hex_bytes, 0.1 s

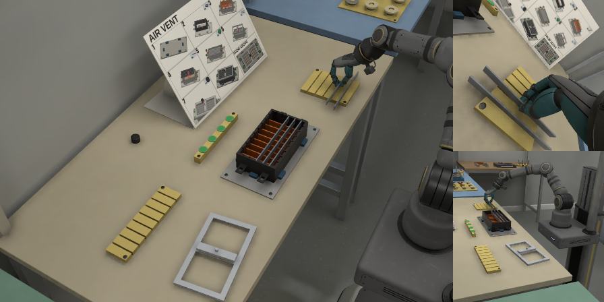R 329 1028 1300, 0 100 0, -86 0 51, 0, tips 13 32 104, 20 45 105, 5 45 105. Base. Camera 1922, -1 71 70, 100 2 0

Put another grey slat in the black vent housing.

83180C725800800800FFF800800800800800800800800800800800800
